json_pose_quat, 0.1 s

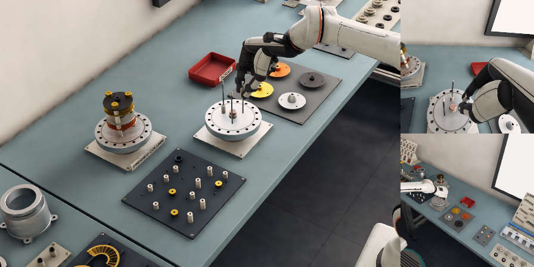R 590 -152 131, 24 34 -91, 82 -58 0, 0, tips 22 52 176, 23 79 178, 9 64 89, -15 61 79, -31 60 72. Base. Camera 3 968 1079, 41 -63 -66, -86 -51 -5
{"arm": {"position": [0.590, -0.152, 0.131], "rotation": [0.099, -0.867, -0.450, -0.190], "gripper": 0.000, "thumb": [0.022, 0.052, 0.176], "index": [0.023, 0.079, 0.178], "middle": [0.009, 0.064, 0.089], "ring": [-0.015, 0.061, 0.079], "little": [-0.031, 0.060, 0.072]}, "base": [0.000, 0.000, 0.000]}

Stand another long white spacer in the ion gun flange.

{"arm": {"position": [0.591, -0.153, 0.091], "rotation": [0.098, -0.867, -0.449, -0.191], "thumb": [0.024, 0.062, 0.173], "index": [0.025, 0.070, 0.175], "ring": [-0.014, 0.060, 0.079], "little": [-0.030, 0.059, 0.072]}}
